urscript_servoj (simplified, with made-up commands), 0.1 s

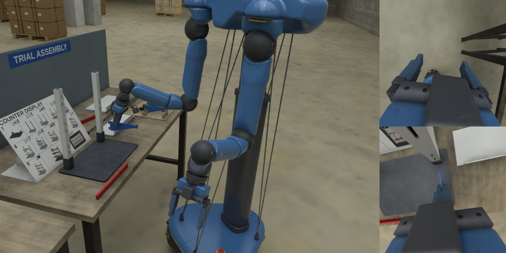R joints 19 -2 115 -9 -96 24, 443 -379 866, 22 -24 -95, -71 -70 1, 2. L joints 25 0 112 0 -91 6, 462 396 860, 31 14 -94, 51 -86 4, 94. Torso joints 686. Base. Camera 855 1041 1537, -47 -77 -42, -86 50 4
right: servoj([0.3381, -0.0328, 2.0079, -0.1512, -1.6762, 0.4188])
right: rq_move(248)
left: servoj([0.4449, -0.0020, 1.9478, 0.0050, -1.5926, 0.1003])
left: rq_move(0)
set_torso([0.686])
set_base([0.000, 0.000, 0.0000])

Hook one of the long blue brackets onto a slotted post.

right: servoj([0.2038, 0.0436, 1.9339, -0.1836, -1.6978, 0.5408])
right: rq_move(255)
left: servoj([0.4457, -0.0018, 1.9472, 0.0061, -1.5924, 0.0996])
set_base([0.000, 0.000, 0.0001])
